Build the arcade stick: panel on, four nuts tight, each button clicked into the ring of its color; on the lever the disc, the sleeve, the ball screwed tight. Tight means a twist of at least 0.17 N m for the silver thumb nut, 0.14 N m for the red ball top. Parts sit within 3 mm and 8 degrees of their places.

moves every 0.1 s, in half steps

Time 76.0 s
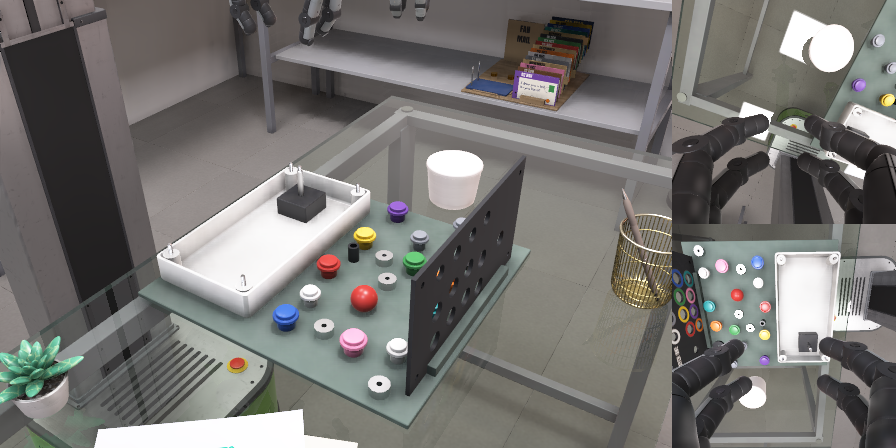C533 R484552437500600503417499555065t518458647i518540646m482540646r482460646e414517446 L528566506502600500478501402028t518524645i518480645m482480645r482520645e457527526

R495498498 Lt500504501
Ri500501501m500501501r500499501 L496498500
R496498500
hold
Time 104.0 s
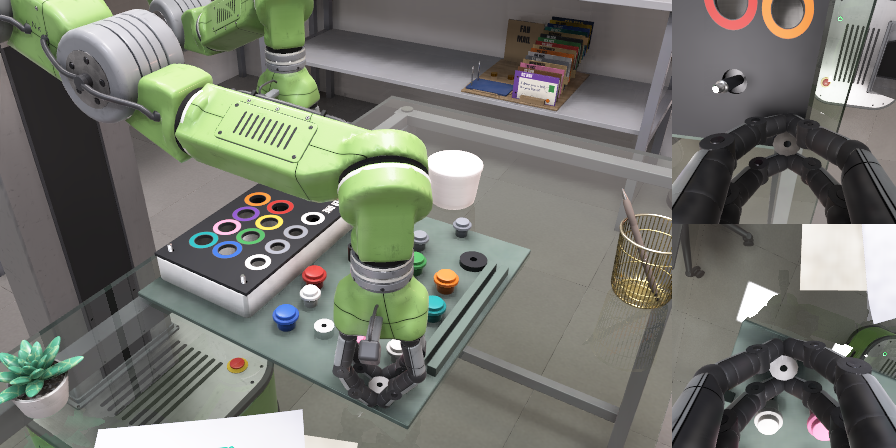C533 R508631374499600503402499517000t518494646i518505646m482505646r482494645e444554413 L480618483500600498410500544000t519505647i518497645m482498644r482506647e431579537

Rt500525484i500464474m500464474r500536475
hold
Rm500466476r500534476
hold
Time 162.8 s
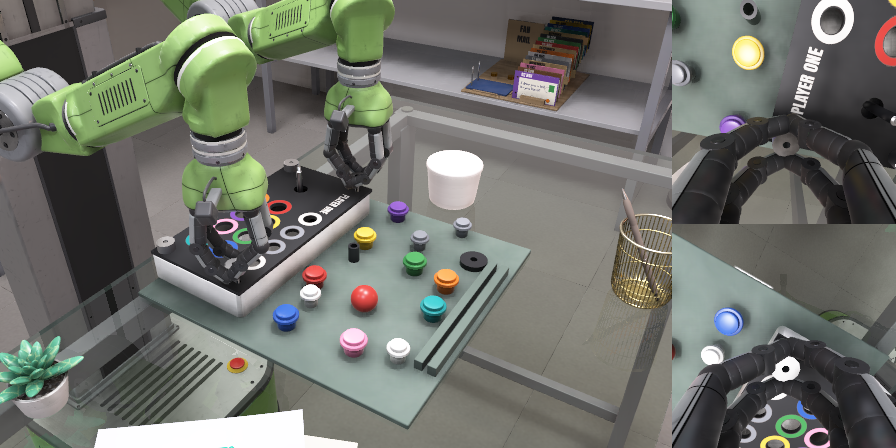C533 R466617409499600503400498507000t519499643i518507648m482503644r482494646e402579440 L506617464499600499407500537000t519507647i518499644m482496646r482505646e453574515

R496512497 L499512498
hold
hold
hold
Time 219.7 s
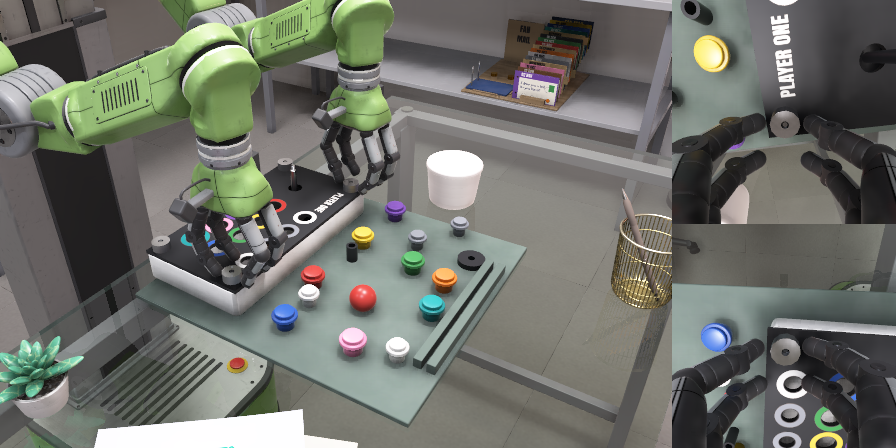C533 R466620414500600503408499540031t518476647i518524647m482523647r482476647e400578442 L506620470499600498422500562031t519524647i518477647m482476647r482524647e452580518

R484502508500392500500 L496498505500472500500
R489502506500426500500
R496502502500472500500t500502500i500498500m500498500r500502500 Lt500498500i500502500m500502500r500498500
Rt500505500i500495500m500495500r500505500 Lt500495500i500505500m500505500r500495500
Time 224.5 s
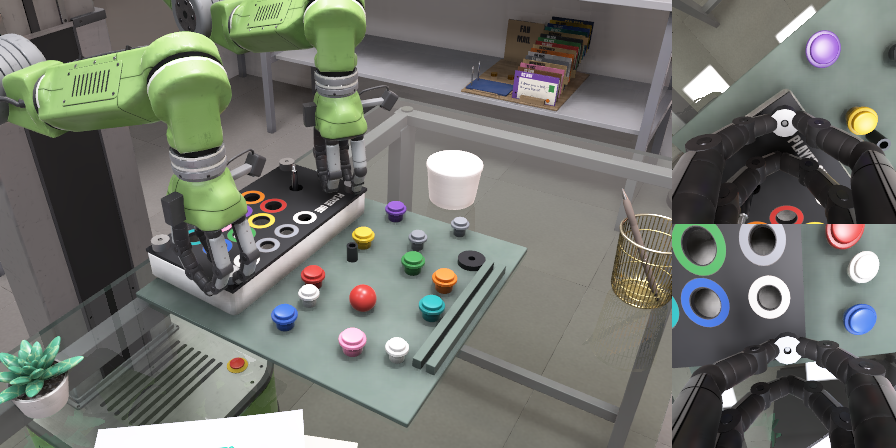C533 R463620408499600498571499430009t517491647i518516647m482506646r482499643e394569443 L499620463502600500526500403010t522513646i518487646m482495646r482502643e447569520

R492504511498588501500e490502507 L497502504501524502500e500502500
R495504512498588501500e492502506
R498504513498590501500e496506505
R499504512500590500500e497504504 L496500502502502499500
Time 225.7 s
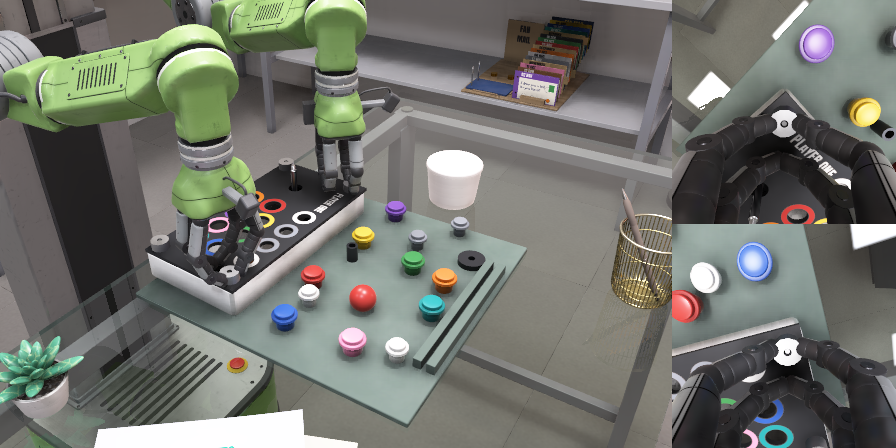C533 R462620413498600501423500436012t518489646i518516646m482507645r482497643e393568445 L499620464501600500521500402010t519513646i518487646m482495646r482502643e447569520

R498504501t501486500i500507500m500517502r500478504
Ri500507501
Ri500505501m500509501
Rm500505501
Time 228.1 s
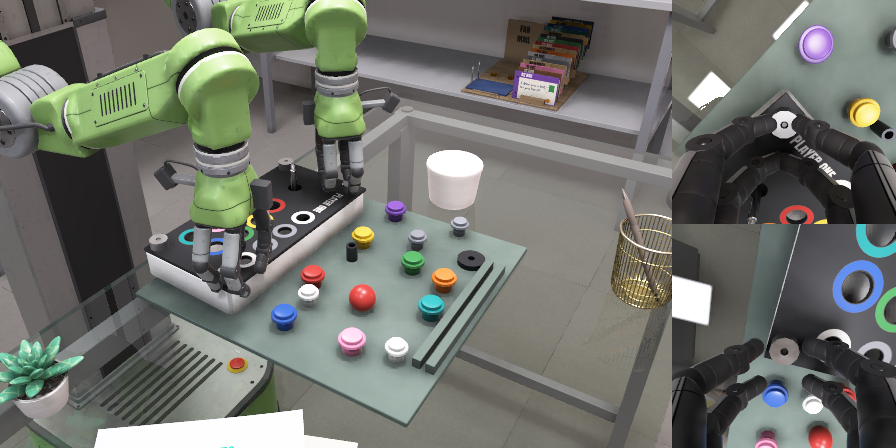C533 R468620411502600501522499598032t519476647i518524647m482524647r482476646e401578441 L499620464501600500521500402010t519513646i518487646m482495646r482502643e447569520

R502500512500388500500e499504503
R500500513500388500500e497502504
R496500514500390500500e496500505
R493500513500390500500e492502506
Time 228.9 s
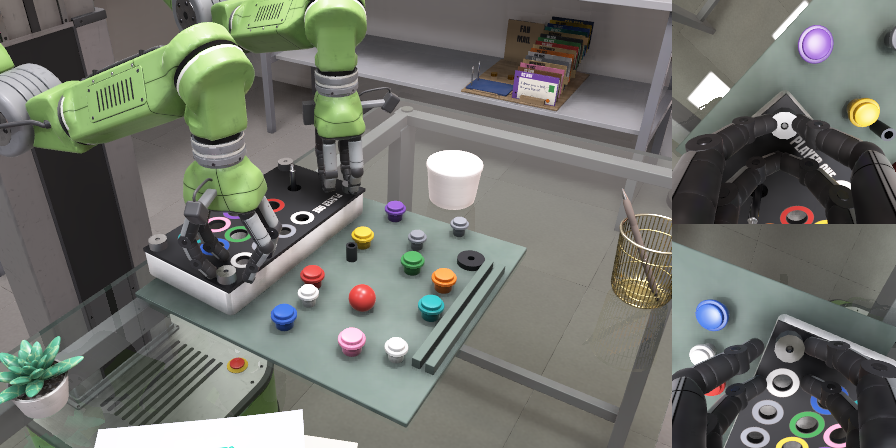C533 R464620415499600503401499515032t519476647i518524647m482522647r482476646e398579443 L499620464501600500521500402010t519513646i518487646m482495646r482502643e447569520

R494504501500472500500t500502500i500498500m500498500r500501500e496504502
R498502501500494500500t500505500i500495500m500495500r500505500 Lm500535475
hold
Rt500505500i500495500m500495500
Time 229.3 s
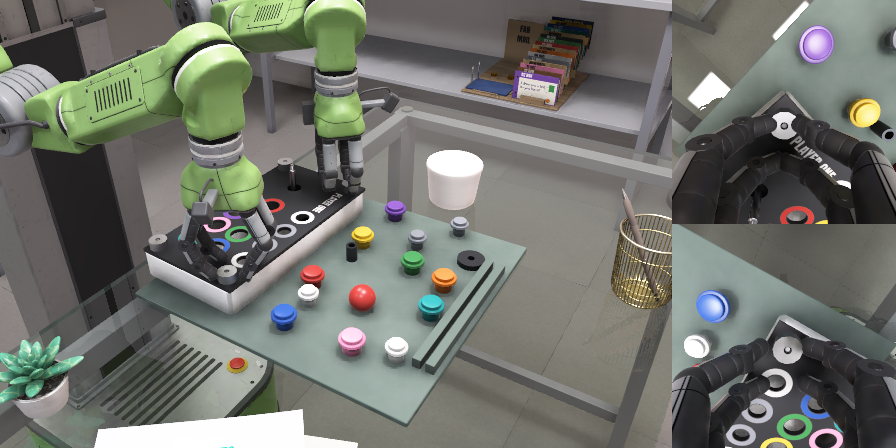C533 R464620415499600502400498509024t519481647i518521647m482518646r482480646e397579443 L499620464501600500521500402009t519512646i518487646m482495645r482502643e447569520

Rt500505500i500495500m500495500r500504500 L500500500
Rt500505500i500495500m500495500r500504500
Rt500502500i500495500m500496500r500504500
Rt500499500i500495500m500495500r500504500
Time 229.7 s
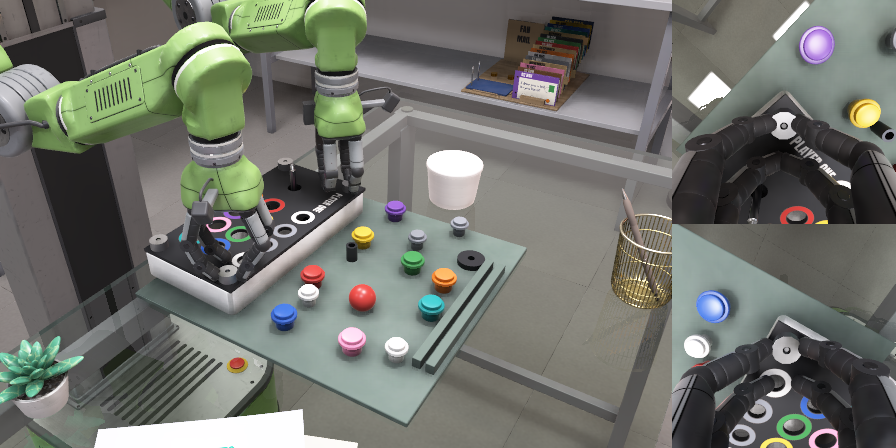C533 R464620415499600502400499509018t519484647i518518647m482513646r482484646e397579443 L499620464501600500521500402009t519512646i518487646m482495645r482502643e447569520

Ri500494500m500495500r500504500
Ri500499500m500495500r500504500
Rm500495500r500504500
Rm500495500r500504500
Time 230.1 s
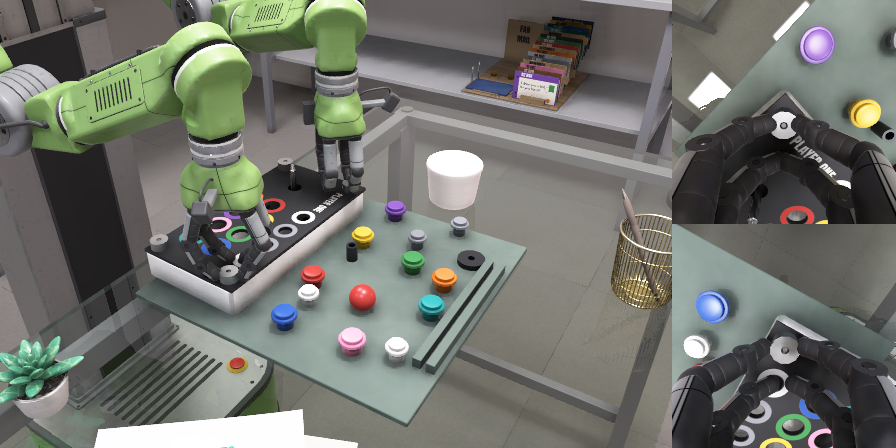C533 R464620415499600502400499509019t519483647i518518647m482507646r482488646e397579443 L499620464501600500521500402009t519512646i518487646m482495645r482502643e447569520

Rr500504500
Ri500499500r500505500
Rr500505500
Rr500505500
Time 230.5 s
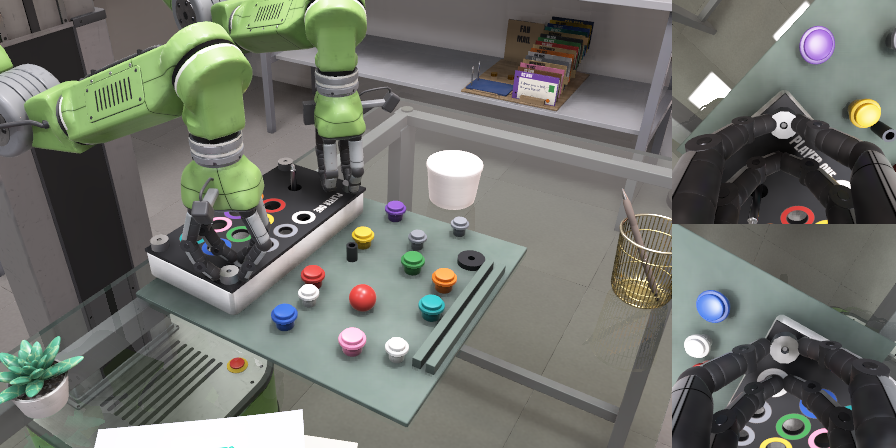C533 R464620415499600502400499509020t519482647i518518647m482506647r482492647e397579443 L499620464501600500521500402009t519512646i518487646m482495645r482502643e447569520

Rt500505499i500493498m500494498r500505498
Rt500516493i500478490m500478488r500519489
Rt500525487i500465481m500466477r500531478
Rt500526486i500463478m500464473r500535475
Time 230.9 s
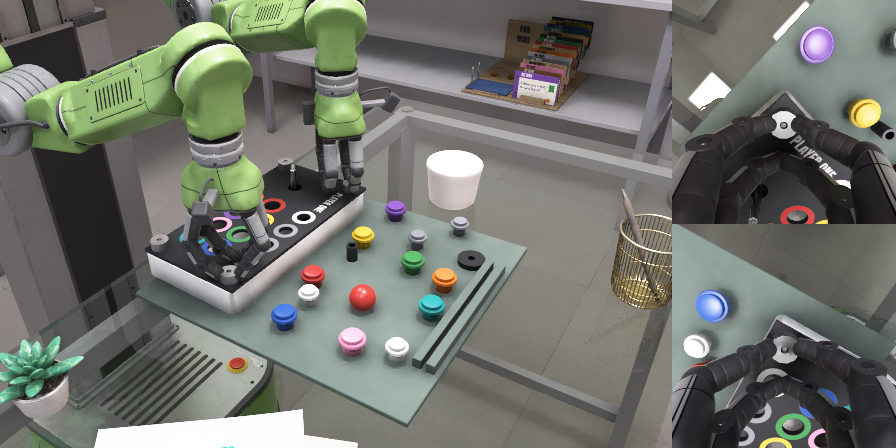C533 R464620415499600502400498509011t519488645i518514645m482502645r482494645e397579443 L499620464501600500521500402009t519512646i518487646m482495645r482502643e447569520

hold
Rm500466475
L498500501500508500500
Rm500468478 L497502506500528500500
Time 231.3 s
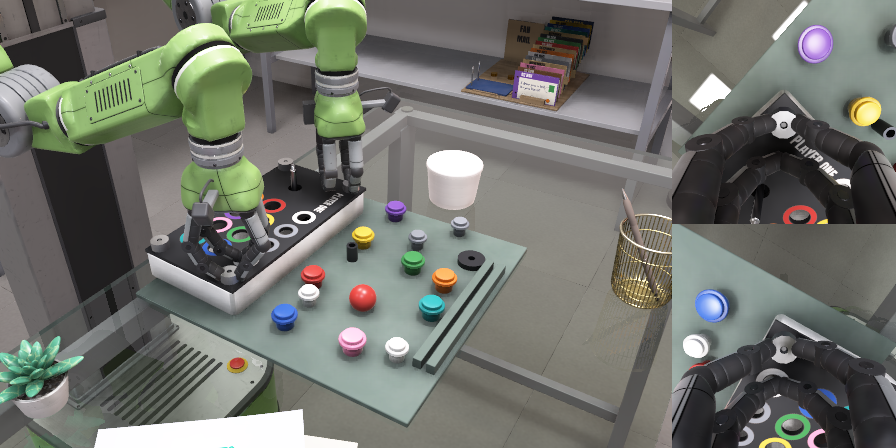C533 R464620415499600503400499509010t519487645i518513645m482500643r482493646e397579443 L499620464501600500516500401010t519512646i518487646m482495646r482502643e447569520

L496502509502548499500e496500505
L498502508502556499500e497502504
L498502508502550499500
L498502505502530499500
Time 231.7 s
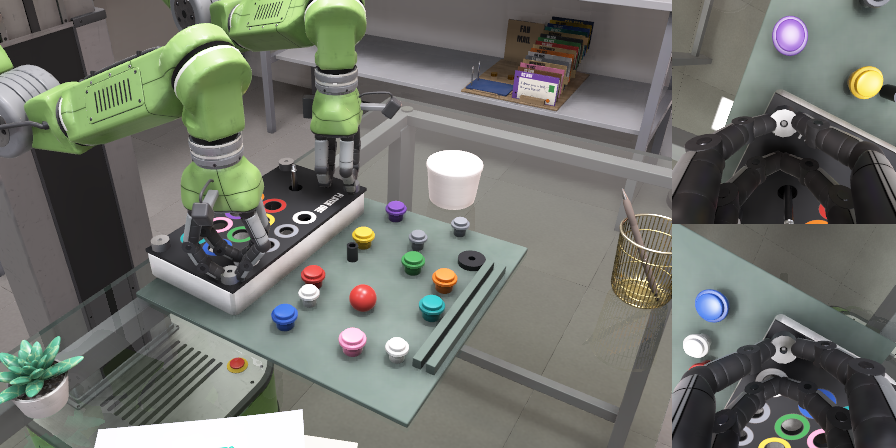C533 R464620415499600503400499509010t519487645i518513645m482500643r482493646e397579443 L499620466502600500482500402010t521512646i518486646m482495646r482502643e446569521

hold
hold
L496502502502504499500
hold
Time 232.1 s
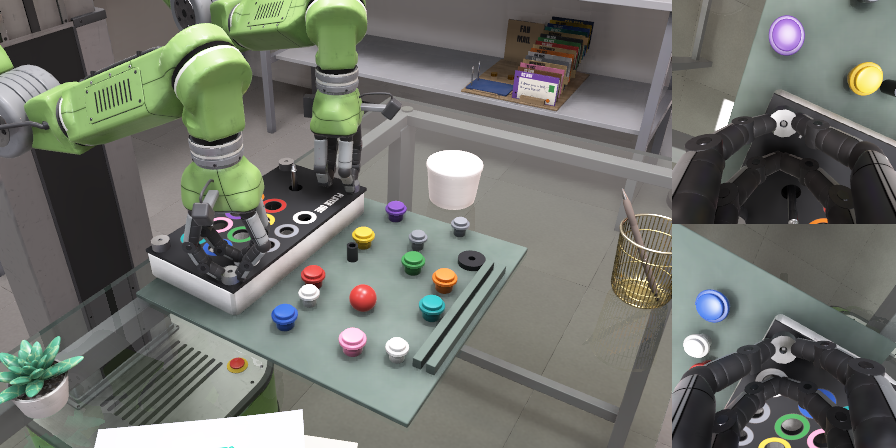C533 R464620415499600503400499509010t519487645i518513645m482500643r482493646e397579443 L499620466501600500480500402010t520512646i518486646m482495646r482502643e446568521

hold
hold
hold
R500502500500512500500 Lt499474485i500538477m500534476r500470480
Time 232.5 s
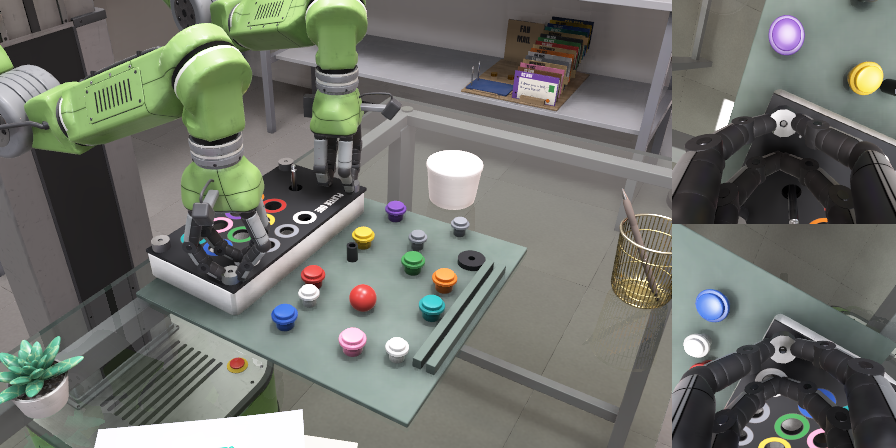C533 R464620415499600503400499510010t519487646i518512645m482500643r482493646e397579443 L499620466501600500479500402010t520512646i518486646m482495646r482502643e446568521

R502500499500526500500 Lt499482491i500528486m500523486r500481489
R504500498498542501500 Lt499497498i500508497m500501497r500503500
R505500497498558501500 Lt499505500i500497500m500488500r500515503
R507500496498576501500 Li500496500m500489501
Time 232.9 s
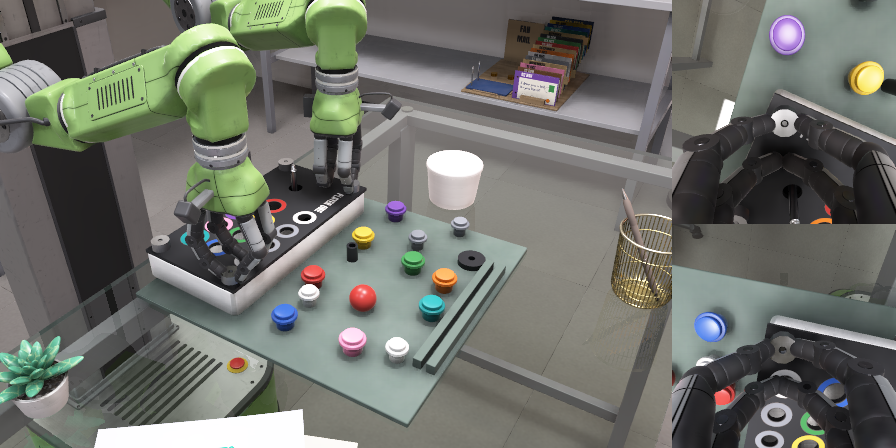C533 R465620415500600503410499544010t518487646i518512645m482500643r482493646e398577443 L499620466501600500479500402015t519516646i518485646m482490645r482509645e446568522

R508502494498588501500i500466480 Lt499503501m500490502
R509502491498592501500
R508502489500594500500 Lr500502501
R504502486500594500500 Lt500499500
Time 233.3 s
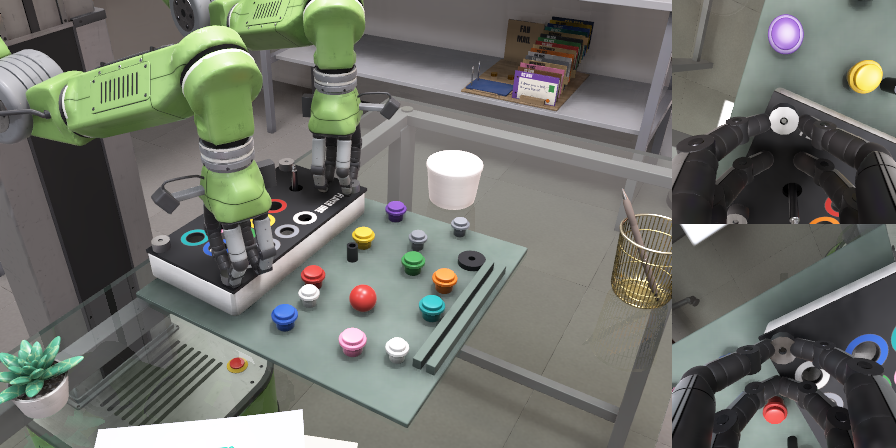C533 R468620413502600502459499591010t518487646i518513645m482500643r482493646e399574442 L498620466502600500479500402021t518518647i518481646m482483646r482517646e446568521

R500502487500594500500i500466479
R498502488500594500500r500537474
R496502488500592500500
R492502489500592500500
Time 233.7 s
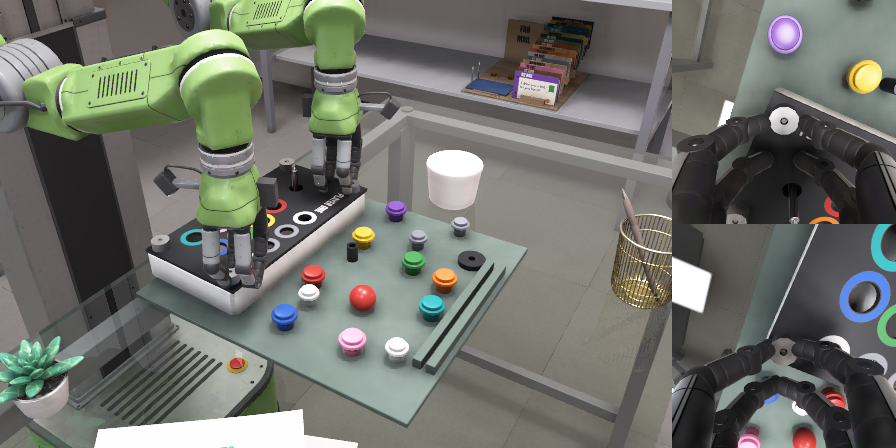C533 R469620411503600500527499596010t518487645i518513645m482499643r482492646e400570442 L498620466502600500478500402021t519518647i518481646m482483646r482517647e446568521

R490502490500594500500r500538474 Li500501500
R488500490500592500500
R489500492502592499500e495496498
R487500493502592499500e494502501
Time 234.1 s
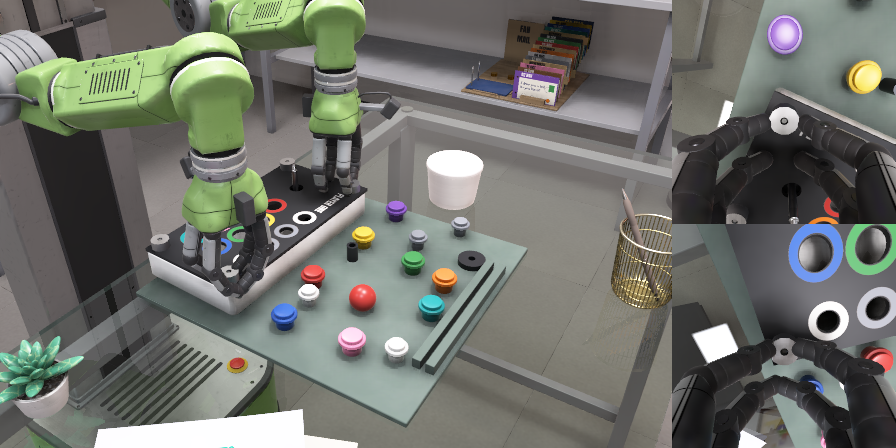C533 R468620409502600499583499556010t518487645i518513645m482499644r482492647e399567441 L498620466502600500478500402020t519518647i518482646m482482646r482517647e446568522

R485500497500592500500e492504502
R486502499500592500500e490504503
R485502501500592500500e488510504 Le500500500
R486500503500592500500e489504506
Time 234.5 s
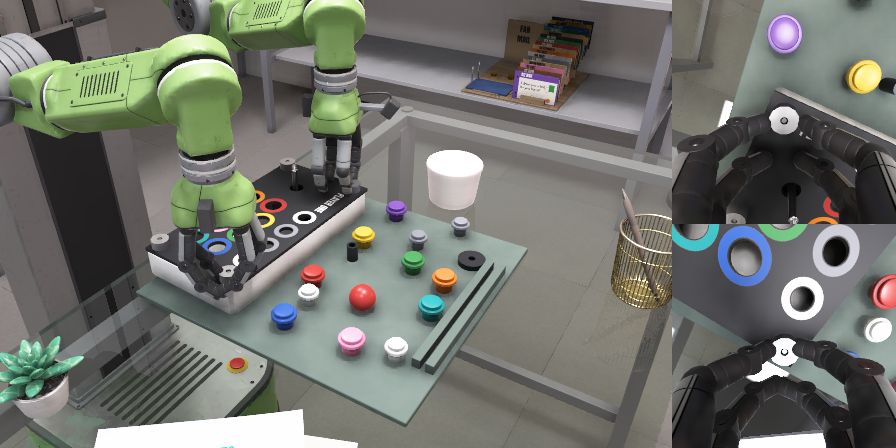C533 R465620407501600498599499489010t518488645i518514645m482499644r482492647e397568442 L498620466502600500478501402020t519518647i518482646m482482646r482517647e446568522

R487500505498592501500e489502506
R489502508498592501500i500464478e488504507 L500504500
R490502512500592500500e488506507
R490502512500592500500e488508507 Le502500499
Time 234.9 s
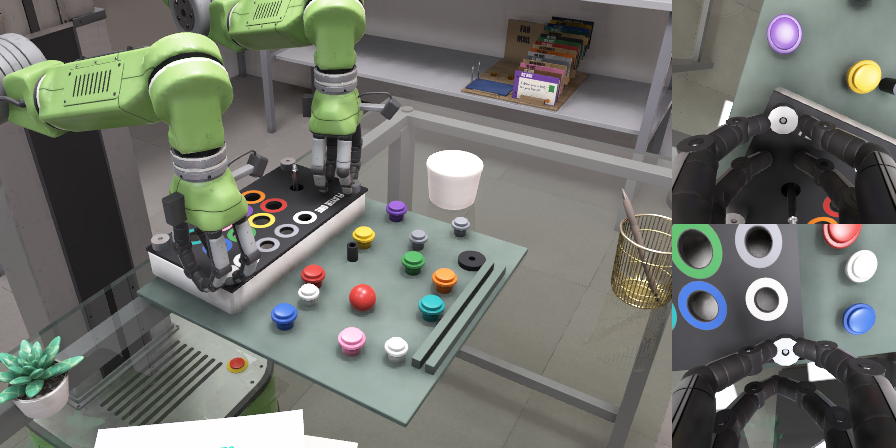C533 R463620408499600498569499428010t518488645i518514646m482499644r482492647e395569443 L499620466502600500478501402020t519518647i518481646m482482647r482517647e446568521

R490502512498592501500e489502508 Lm500501500
R494502514498592501500e490504507 Le500508500
R497502515500592500500e492502506
R499502514500592500500
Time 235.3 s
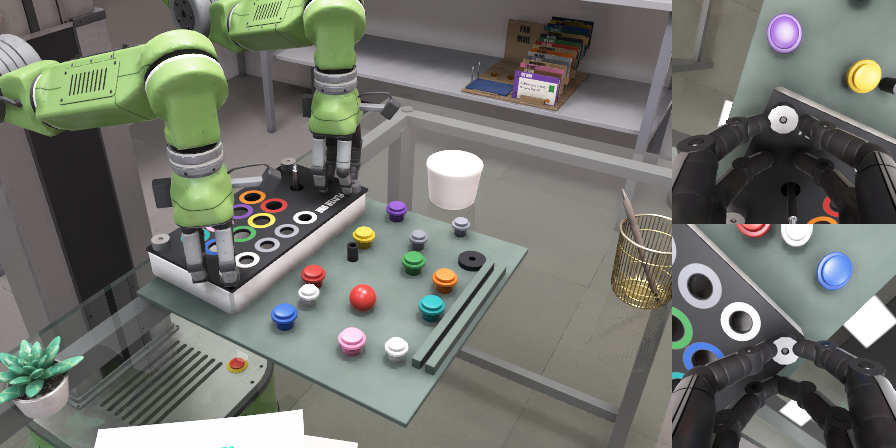C533 R461620409498600499507499400010t518488645i518514646m482500643r482493646e392569444 L498620466502600500479501402020t519518647i518481646m482483646r482517646e446569521

R500504513500592500500
R505504513500592500500
R506504511500586500500i500466479m500468478r500534475
R504504507500554500500t500518491i500475486m500479487r500524484
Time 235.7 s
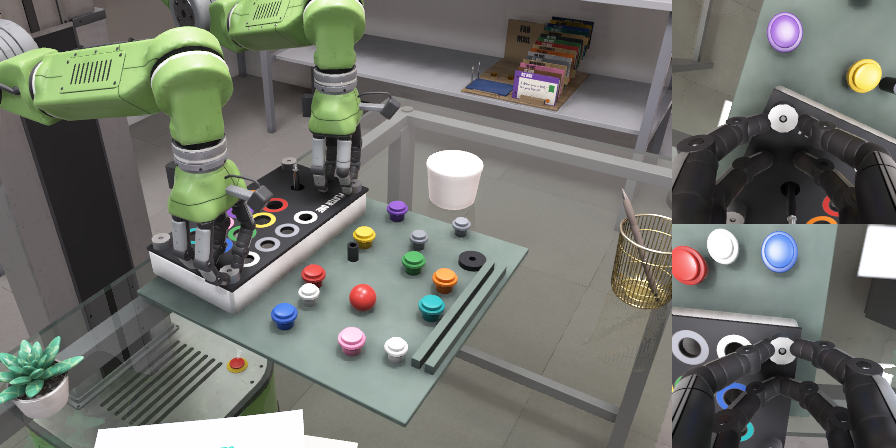C533 R461620412497600501446499416010t518486646i518512645m482501643r482494645e392565445 L498620466502600500479501402020t519518647i518481646m482483646r482517646e446569521

R501504502499520498500t500503498i500495497m500503499r500502496
Rt500491501i500509501m500521503r500485501
Rt500490501i500511502m500522504r500483502
Ri500510502
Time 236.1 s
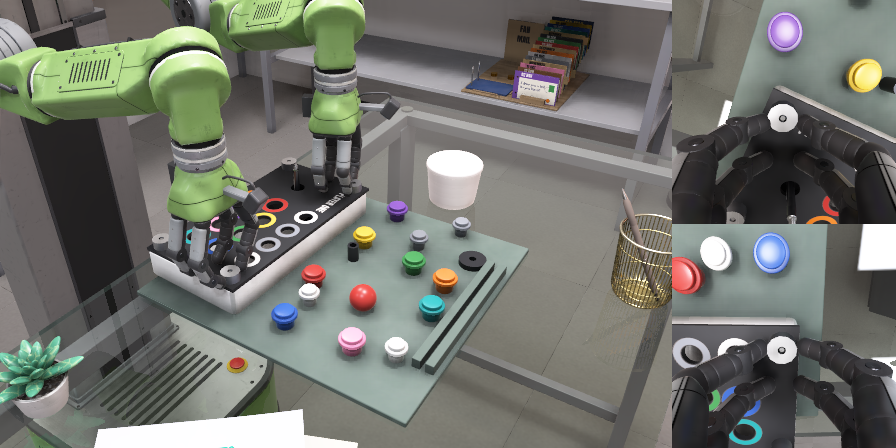C533 R461620412498600501443499418026t518479646i518520646m482518646r482482646e391565445 L498620466502600500479501402020t519517647i518481646m482483646r482517646e446569521

Ri500505501
hold
R499504498498492501500
R498502492498450501500
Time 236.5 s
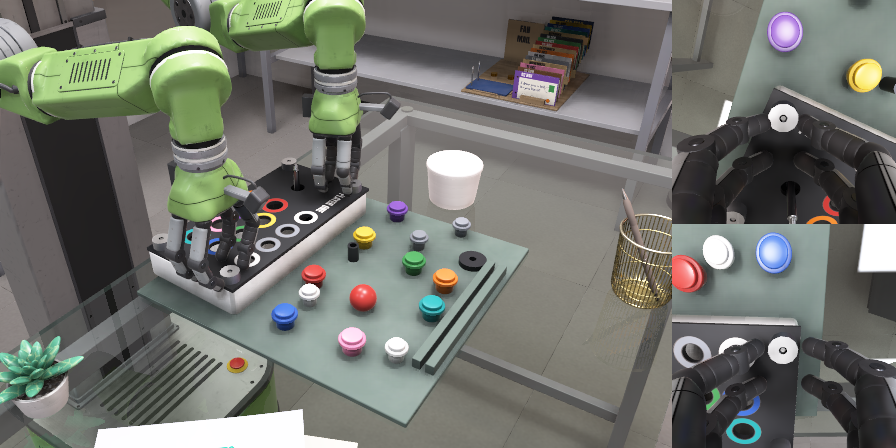C533 R461620412498600500448499414031t518476646i518523647m482523647r482476646e392565445 L498620466502600500479501402020t519518647i518482646m482483646r482517646e446569521

R498500488500406500500
R499500485500386500500
R500500484498382501500r500502500
R504500486498384501500r500502500
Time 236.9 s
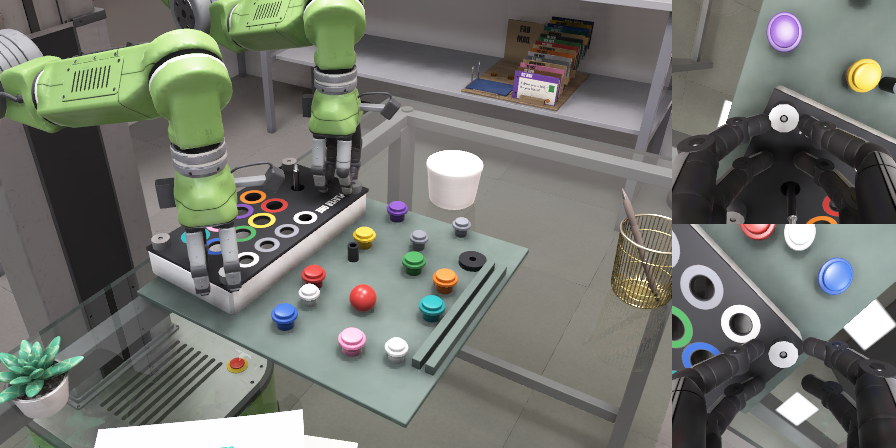C533 R462620409498600499529499404032t518476646i518524647m482523647r482475647e393568444 L498620466502600500479500402020t518518647i518482646m482483646r482517646e446569521

R508500489499384498500
R510500493499384498500
R512498496499386498500
R511498499500384500500
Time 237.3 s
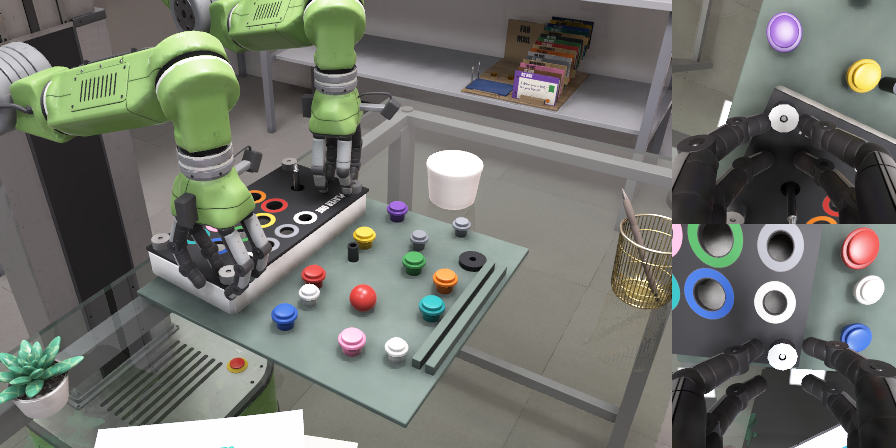C533 R465620408500600498592499462032t518476646i518524647m482523647r482476647e396571442 L498620465502600500479500402020t518518647i518482646m482483646r482517646e446569521

R512498501500384500500
R510498502500386500500
R509498504500384500500
R507500510500384500500
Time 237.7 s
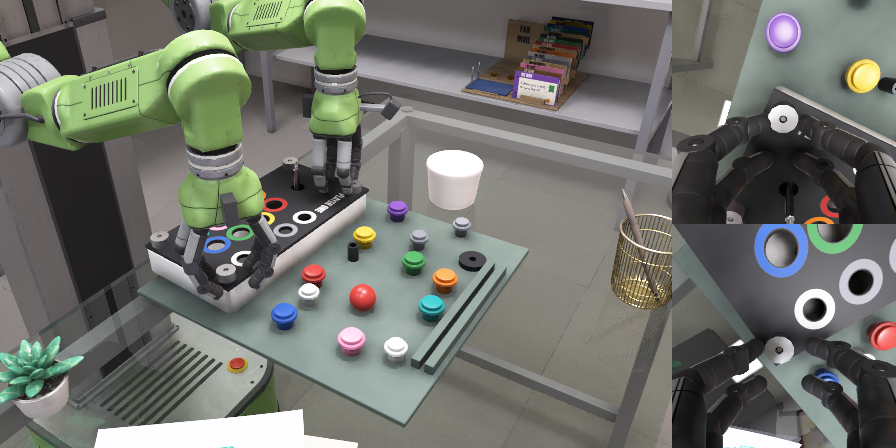C533 R467620410502600499588499547033t518476646i518525647m482523647r482476647e399574441 L499620465502600500479501402020t518518647i518481646m482483646r482517646e446568521

R505498509499386498500t500501500
R503498510500386500500
R503500510500384500500
R501500511500384500500
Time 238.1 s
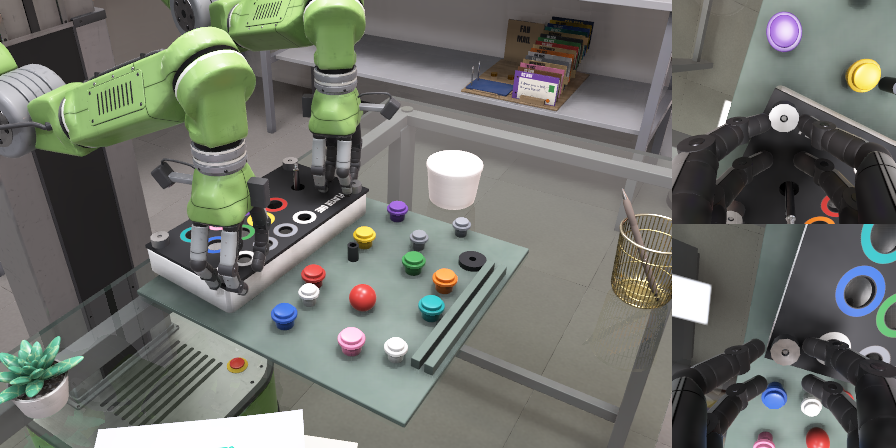C533 R467620412503600501521499598031t518477646i518524647m482523647r482476647e400578441 L498620466502600500479501402020t518518647i518482646m482483646r482517646e446569521

R501500511500386500500e499502503
R501500511500386500500e497494504
R499500512500386500500e496498505
R495500512500386500500e494502506
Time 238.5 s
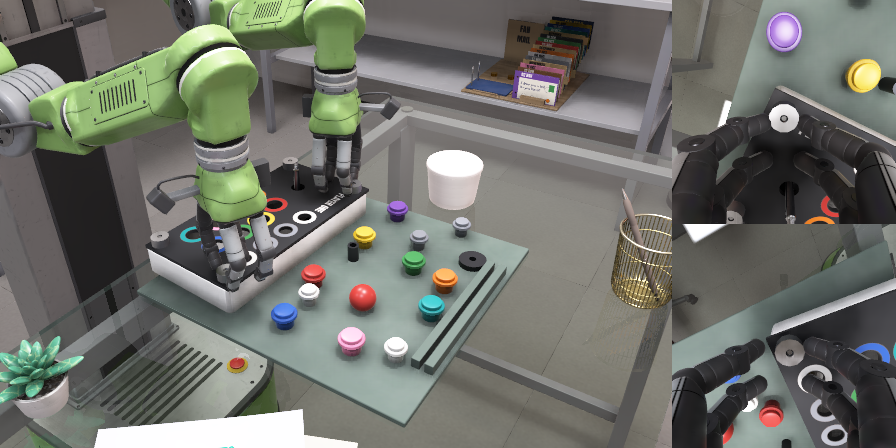C533 R466620414501600503438498579031t518477646i518524647m482523647r482476647e400578442 L498620466502600500479501402020t518518647i518482646m482483646r482517646e446568521

R492500511500384500500e491502505
R490500510499384498500e488502507
R486502508499386498500e486506508
R482502505500386500500
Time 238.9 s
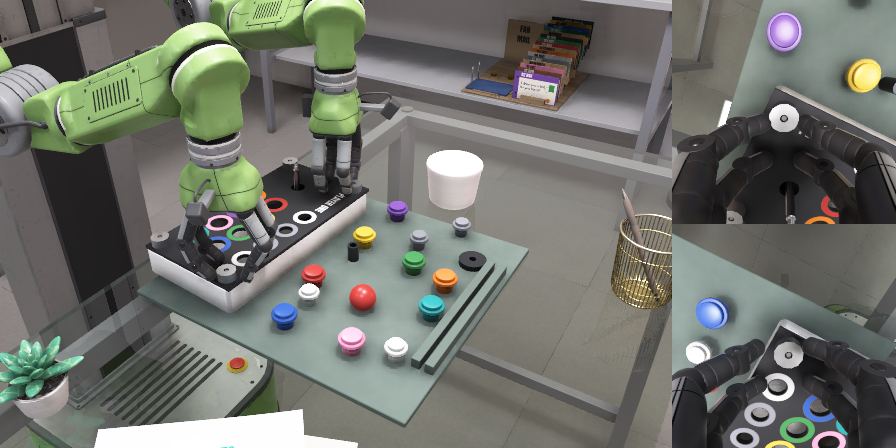C533 R463620414499600502400499503031t518477646i518524647m482523646r482476647e397579443 L498620466502600500478500402020t518518647i518482646m482483646r482517646e446568521

R484504504500392500500
R489504501500432500500
Rt500502500i500497500m500498501r500503500
Rt500504500i500495500m500496501r500505500
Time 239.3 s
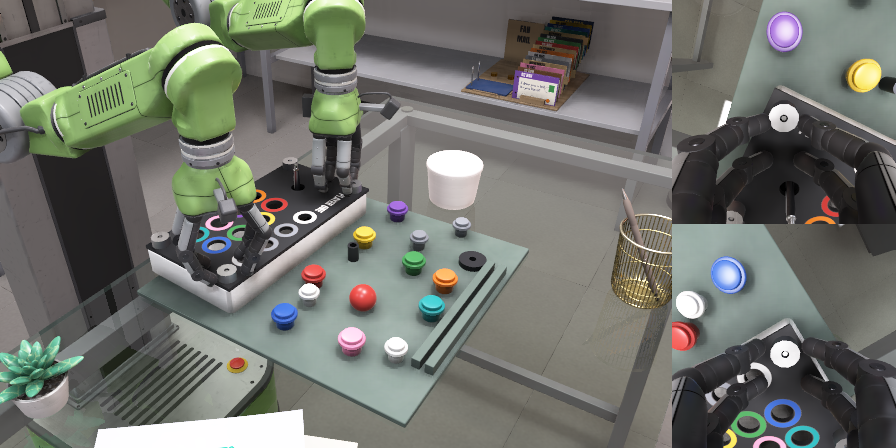C533 R462620414498600502407499463029t518478646i518522647m482522646r482478647e396581444 L498620466502600500479501402020t518518647i518482646m482483646r482517646e446568521

Rt500504500i500495500r500505500
Rt500504500i500495500m500495500r500506500
Rt500504500i500494500m500495500r500501499
R500502500500500500500t500504500m500495500
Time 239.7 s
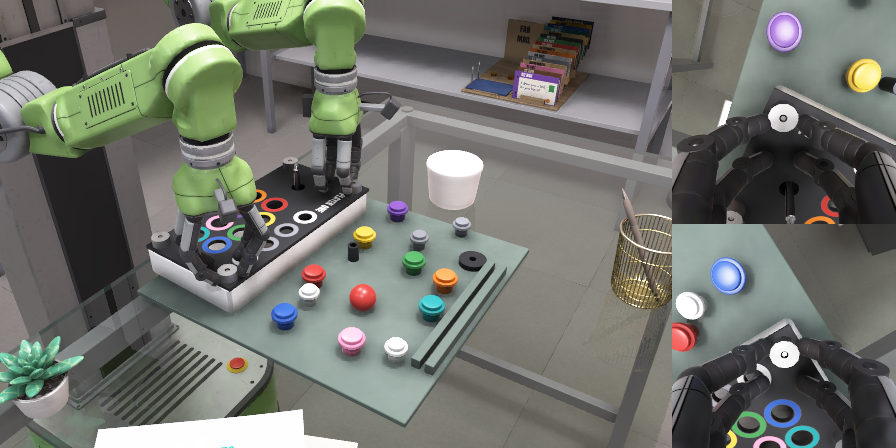C533 R462620414498600502407499463019t518483646i518519648m482517646r482478647e396581444 L499620466502600500479501402020t518518647i518481646m482483646r482517646e446568521

Rt500504500i500499499m500496500
Rt500504500m500496500
R499502503t500504500m500496500r500501500
Rt500504500m500496500
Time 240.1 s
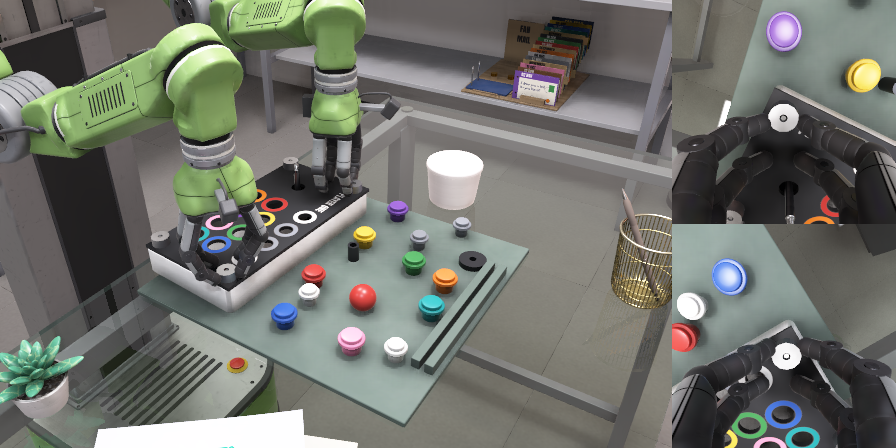C533 R462620414498600502407499463016t518487646i518520647m482512646r482478647e396581444 L499620466502600500479501402020t518518647i518482646m482483646r482517646e446568521

Rt500504500m500496500
Rt500504500i500499500m500496500
Rt500504500m500496501
Rt500505500m500496500
